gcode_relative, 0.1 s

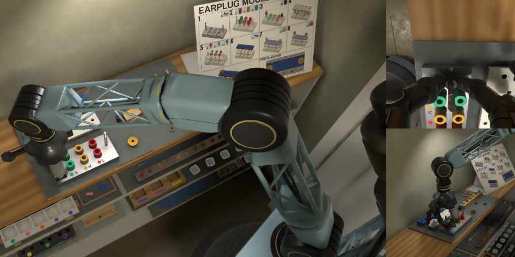R 685 320 60, 3 -1 -100, 95 -32 3, 11, tips 0 -18 175, 30 94 176, 0 17 177, -30 95 176. Camera 187 508 1108, 25 -44 -86, -74 -66 12

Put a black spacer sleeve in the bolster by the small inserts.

G91 G1 X0.0 Y0.0 Z0.0 A0.0 B0.0 C0.0 S0.0
